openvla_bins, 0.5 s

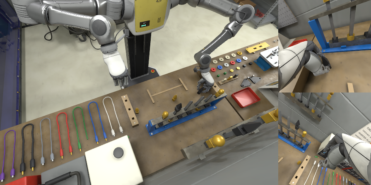R -74 -52 622, 0 47 88, 37 82 -44, 20, tips 14 25 134, 16 77 135, 7 47 80, -11 43 71. L 456 -18 1010, -17 63 76, -74 -59 32, 11, tips 15 -30 134, 17 -68 136, 7 -47 80, -11 -43 71. Base. Camera 1727, 0 -47 -88

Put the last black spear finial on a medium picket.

128 128 128 128 128 128 49 128 128 128 128 128 128 128 128 128 128 128 128 128 129 129 128 128 128 0 129 124 128 129 135 128 128 128 128 128 128 128 128 128 128
